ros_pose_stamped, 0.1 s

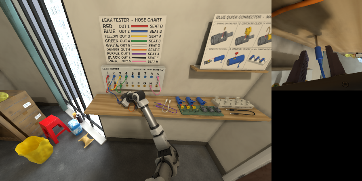R 841 85 899, 55 61 -57, -83 46 -30, 34. Base. Camera 259 -5 1364, 84 -5 -54, -6 -100 0
pose: {position: {x: 0.8408, y: 0.0850, z: 0.8989}, orientation: {x: -0.507, y: 0.726, z: 0.107, w: 0.452}}
gripper: {position: 0.0343}
base: {forward: 0.0000, left: 0.0000, turn_left: 0.000}

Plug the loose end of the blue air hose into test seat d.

pose: {position: {x: 0.8487, y: 0.0996, z: 0.8979}, orientation: {x: -0.506, y: 0.728, z: 0.106, w: 0.451}}
base: {forward: 0.0002, left: 0.0000, turn_left: 0.000}
